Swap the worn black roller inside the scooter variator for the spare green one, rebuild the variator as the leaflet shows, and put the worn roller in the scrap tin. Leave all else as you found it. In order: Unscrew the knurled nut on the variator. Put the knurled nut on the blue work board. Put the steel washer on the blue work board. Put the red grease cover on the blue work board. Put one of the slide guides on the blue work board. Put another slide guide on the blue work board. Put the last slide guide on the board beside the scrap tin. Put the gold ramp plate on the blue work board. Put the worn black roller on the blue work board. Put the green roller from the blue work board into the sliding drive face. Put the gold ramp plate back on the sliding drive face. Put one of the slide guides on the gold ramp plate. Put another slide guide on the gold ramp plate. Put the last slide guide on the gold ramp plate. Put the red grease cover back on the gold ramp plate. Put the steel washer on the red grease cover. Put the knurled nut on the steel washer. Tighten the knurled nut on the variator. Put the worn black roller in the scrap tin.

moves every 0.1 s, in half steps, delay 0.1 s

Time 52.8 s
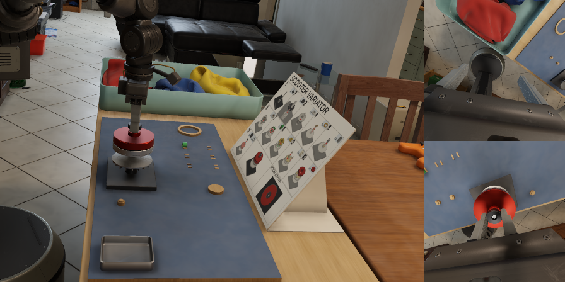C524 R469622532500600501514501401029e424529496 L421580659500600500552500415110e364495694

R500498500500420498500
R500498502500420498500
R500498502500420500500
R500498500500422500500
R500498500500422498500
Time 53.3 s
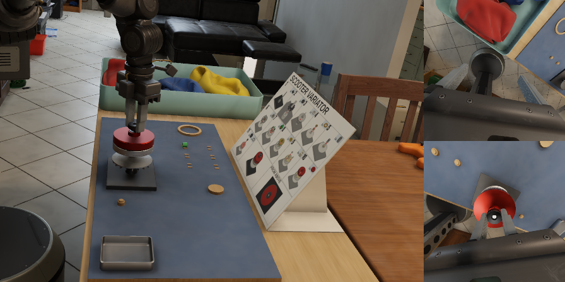C524 R469622532500600501578501437029e424528497 L421580659500600500552500415110e364495694

R500498500500420498500
R500498500500420498500
R500498502500420498500
R500498502500420498500
R500498502500420498500
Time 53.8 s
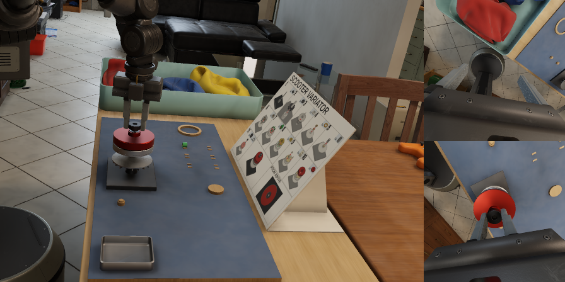C524 R469622532500600501600500507029e424526498 L421580659500600500552500415110e364495694

R500498500500420498500
R500498500500436498500
R500500500500466500500
hold
hold
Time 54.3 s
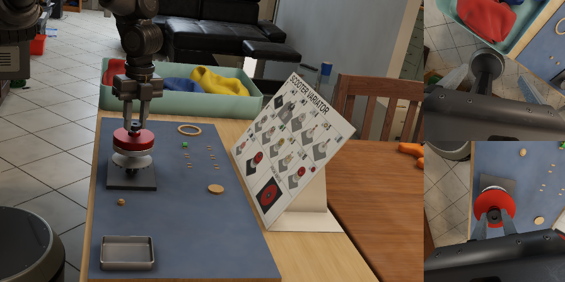C524 R469622532500600500583500556029e424525499 L421580659500600500552500415110e364495694

hold
hold
hold
R500498500
hold
R500496502
R500500500
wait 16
R500500500500500500516
hold
hold
hold
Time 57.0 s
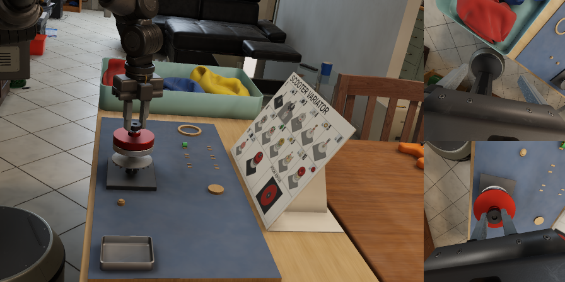C524 R469622532499600500583500556033e424525499 L421580659500600500552500415110e364495694

hold
hold
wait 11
R500500500500514500500
R500500500500538500500
R500498500500556500500
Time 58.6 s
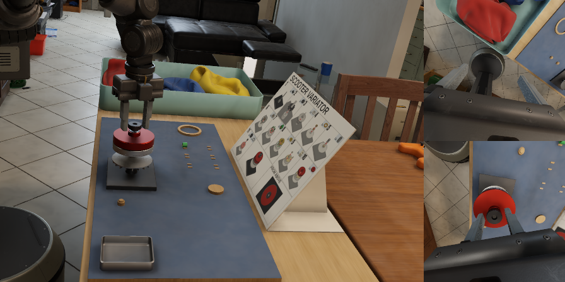C524 R469622532499600500587500549045e424525499 L421580659500600500552500415110e364495694

R498498502500562500500
R498500502500562500500
R500500500500562500500
R500500500500562502500
R498500500500562502500
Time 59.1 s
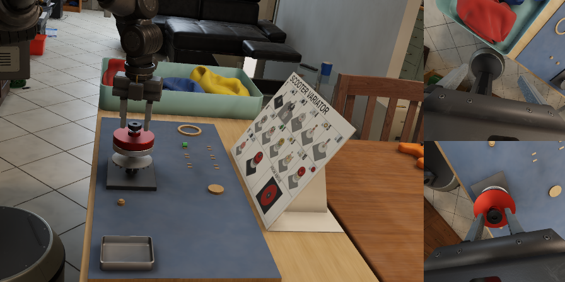C524 R469622532500600501600500494045e424526497 L421580659500600500552500415110e364495694

R498500500500562500500
R500500500500560500500
R500500500500562500500
R500500500500562500500
R500500500500562500500
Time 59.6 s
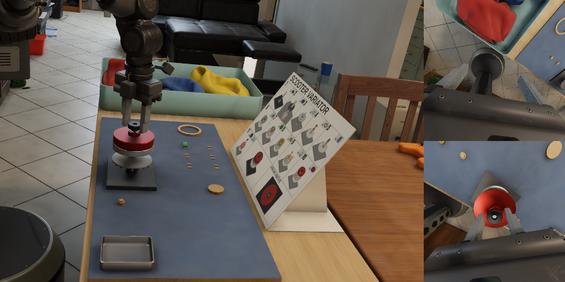C524 R469622532500600501580501440045e424528496 L421580659500600500552500415110e364495694

R500498500500562500500
R500498502500562500500
R500500502500560500500
R500500500500562500500
R500500500500562502500
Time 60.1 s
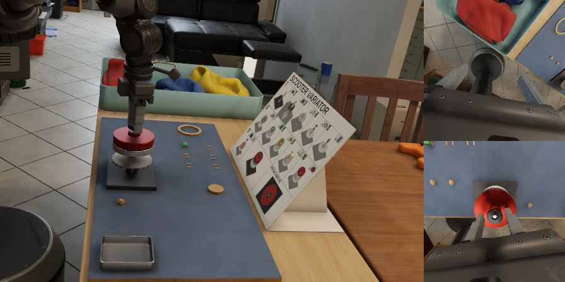C524 R469622532500600502534501406045e424529495 L421580659500600500552500415110e364495694

R500500500500562502500
R500500500500562500500
R500498500500562500500
R498498500500562500500
R500500500500562500500
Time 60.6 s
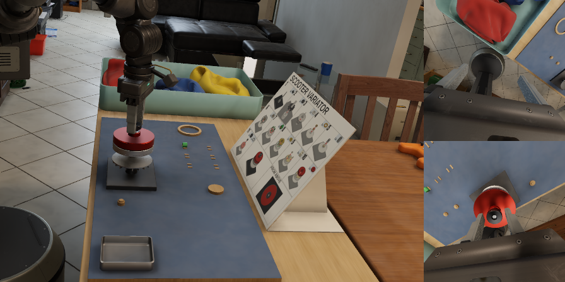C524 R469622532500600502476502403045e424531494 L421580659500600500552500415110e364495694

R500500500500560500500
R500500500500562500500
R500500500500562502500
R500500502500562502500
R500500502500548500500
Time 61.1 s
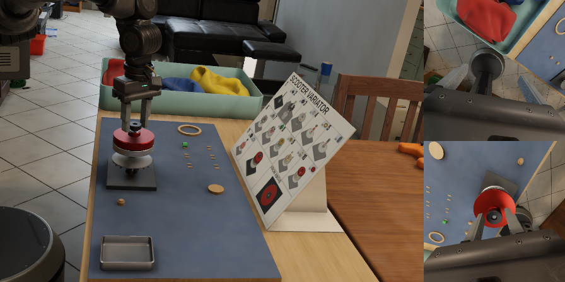C524 R469622532501600501427501432045e424532494 L421580659500600500552500415110e364495694

R498500500500522500500
hold
hold
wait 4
R500498500500500500495
hold
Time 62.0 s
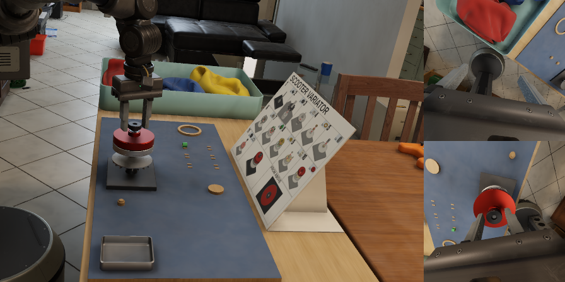C524 R469622532501600501417501444045e424533494 L421580659500600500552500415110e364495694

R500500500
R500500500500500500495
hold
R500500502500500500495
hold
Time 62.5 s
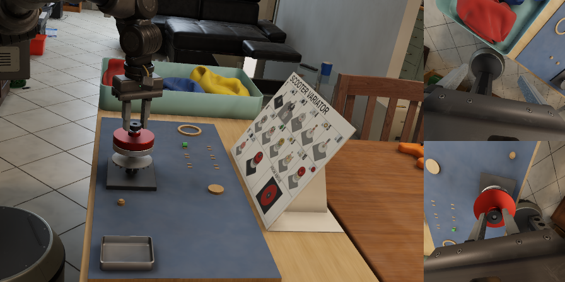C524 R469622532501600501417501444030e424533494 L421580659500600500552500415110e364495694

R498500500500500500495
hold
hold
hold
R500500500500500500495
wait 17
R500500500500482500500
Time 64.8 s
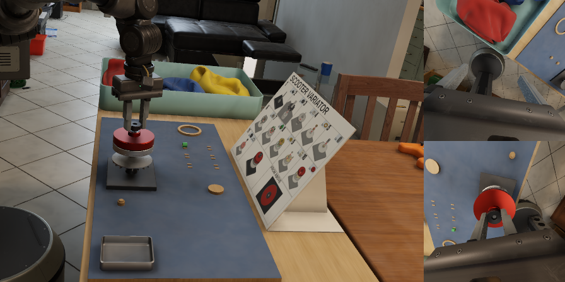C524 R469622532501600501417501444029e424533494 L421580659500600500552500415110e364495694

R500500500500450500500
R500500500500428498500
R500500500500422498500
R500500500500422498500
R500500500500420498500
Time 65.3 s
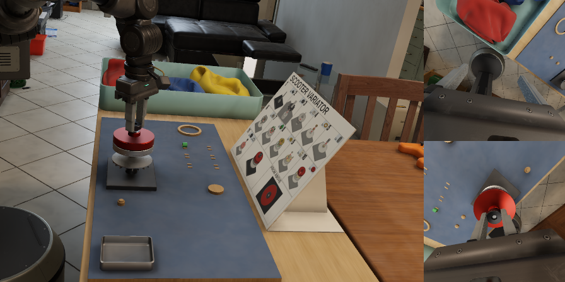C524 R469622532500600501457501410029e424532494 L421580659500600500552500415110e364495694

R500500500500420498500
R500500502500420498500
R500500502500420498500
R500500500500420498500
R500500500500420500500
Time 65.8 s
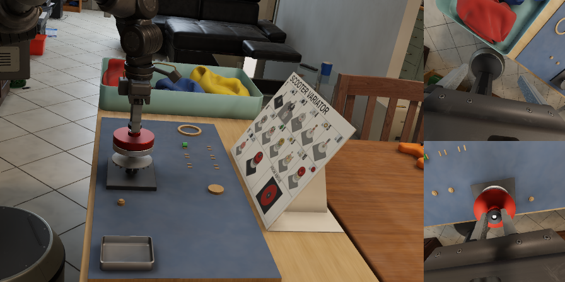C524 R469622532500600501531501405029e424530495 L421580659500600500552500415110e364495694

R500500500500422500500
R500500500500420500500
R500500500500420500500
R500500500500420498500
R500500500500420498500
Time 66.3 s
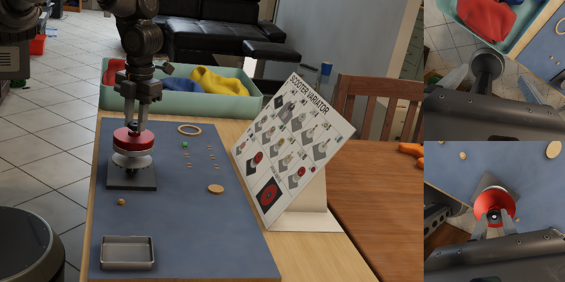C524 R469622532499600501587501451029e424529496 L421580659500600500552500415110e364495694

R500500500500420500500
R500500500500420500500
R500500500500420498500
R500500500500420498500
R500500500500420500500
